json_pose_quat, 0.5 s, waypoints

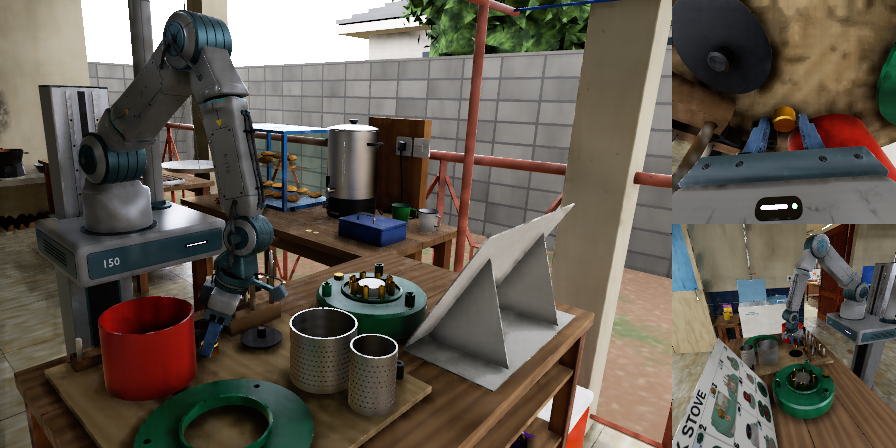R 444 -3 834, -24 -24 -94, 70 -71 0, 41. Camera 1156 -418 1279, -67 70 -26, 72 69 2
{"arm": {"position": [0.444, -0.003, 0.834], "rotation": [0.068, 0.910, 0.375, -0.160], "gripper": 0.041}}

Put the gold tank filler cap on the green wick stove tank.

{"arm": {"position": [0.445, -0.004, 0.850], "gripper": 0.026}}
